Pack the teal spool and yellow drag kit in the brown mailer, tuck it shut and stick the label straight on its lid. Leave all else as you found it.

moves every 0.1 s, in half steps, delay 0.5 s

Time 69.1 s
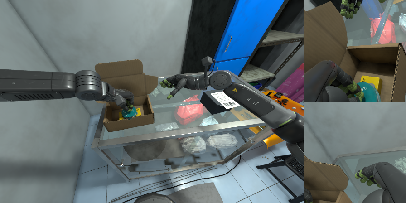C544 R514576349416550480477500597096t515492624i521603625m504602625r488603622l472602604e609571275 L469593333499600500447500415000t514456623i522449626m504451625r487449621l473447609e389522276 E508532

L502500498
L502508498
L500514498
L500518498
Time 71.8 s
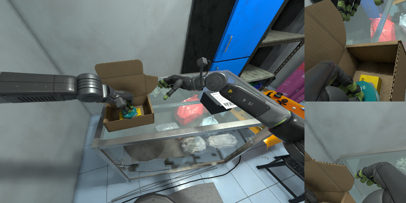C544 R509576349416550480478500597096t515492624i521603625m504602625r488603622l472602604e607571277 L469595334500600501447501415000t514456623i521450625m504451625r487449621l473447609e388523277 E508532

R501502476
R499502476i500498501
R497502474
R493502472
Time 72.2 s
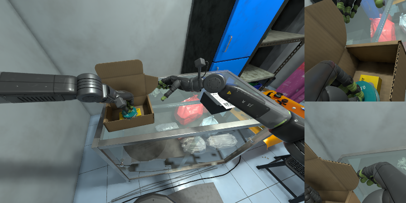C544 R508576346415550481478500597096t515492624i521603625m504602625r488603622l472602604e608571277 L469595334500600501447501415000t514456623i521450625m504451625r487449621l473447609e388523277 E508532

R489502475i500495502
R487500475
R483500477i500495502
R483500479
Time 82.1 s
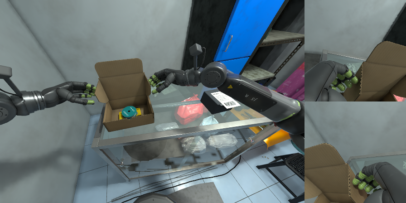C544 R499564340416550480477500597060t515510625i521585625m504584626r488586622l474584611e606562279 L440565326584550520523501403061t515491624i521415625m504415625r487415622l472412609e367577232 E508532

R501506480i501499500 L507504482
R503506482 L505504482
R503506484 L503506482i500502500
R505508482i500499500 L503508482
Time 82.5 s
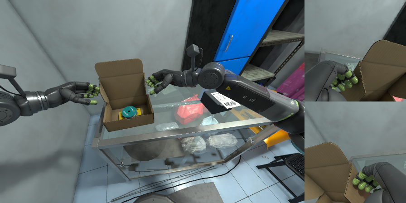C544 R497564339416550480477501597060t515510625i521585625m504584626r488586622l474584611e606562280 L442565326584550520523501403061t515491624i521415625m504415625r487415622l472412609e367576233 E508532

R505508482 L505508482
R505508484 L505508484i500501499
R503510484 L505508484
R503510484 L503508484
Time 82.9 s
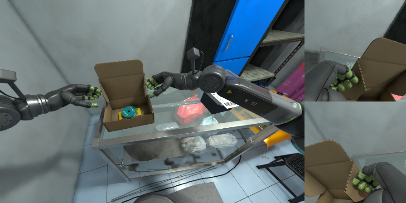C544 R497565336416550480477500597060t515509625i521585625m504584626r488586622l474584611e607562279 L443566323584550521523501403062t515491624i521414626m504415625r487415622l472412609e368578232 E508532

L503504488
R502500494 Li500499500
hold
hold
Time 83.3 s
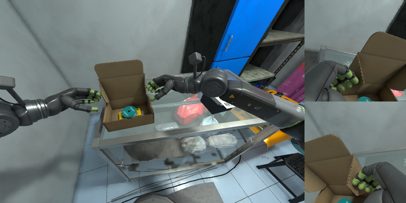C544 R498567333416550480477500597060t515509625i521585625m504584626r488586622l474584611e609563277 L444568320584550521523501403061t515492624i521416626m504415625r487415622l472412609e369582229 E508532

hold
R500498500 L488498499i500499501e500502492
R500496504 L472498499
R502494510 L456496502500502498500
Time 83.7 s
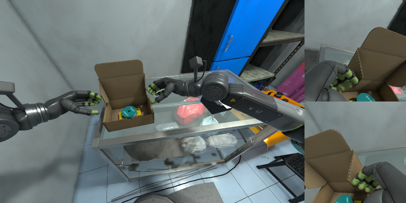C544 R498569331416550480477500597060t515509625i521584625m504584626r488586622l474584611e610564276 L444569318584550520523501403061t515492624i521416625m504415625r487415622l472412609e370585228 E508532

R503492512502500498500i499500500 L450492506500504496500
R505492514i499501500 L456494510504512490500
R507490514 L467496512509518484500
R509492514i500501500 L473498513511520477500
R507492512 L475498513511520477500
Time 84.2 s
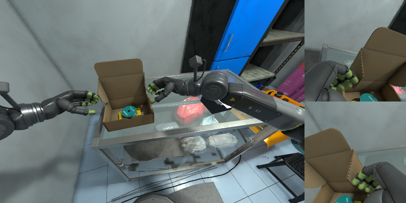C544 R498568331416550480477501597060t515509625i521584625m504584626r488586622l474584611e610564276 L441569318584550520523501403062t515492624i521415626m504415625r487415622l472412609e370585226 E508532

R506494508 L479500513511520475500
R506496504i501501501 L483502513513520475500
L487500515511520475500
Ri501500500 L489498515511520477500
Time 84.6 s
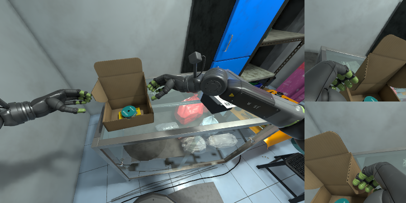C544 R498567335416551480477500597060t515509625i520584625m504584626r488586622l474584611e609563277 L433568320589542514514503401062t515492624i521415626m504415625r487415622l472412609e372591225 E508532

L491498518511522477500
L491500520511522479500
L493496524509522486500
L497494530510524494500
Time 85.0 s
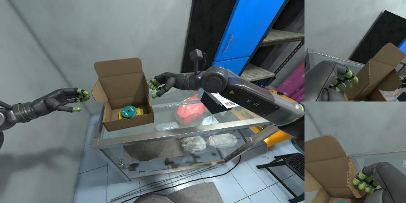C544 R499566337416551480477500597060t515509625i521585626m504584626r488586622l474584611e608563278 L428568322596526504502511401062t515492624i521415626m504415625r487415622l472412609e376598227 E508532

L500488538510528502500
L502484544510528508500
R502496498 L502480546511528512500
L506480546511528511500
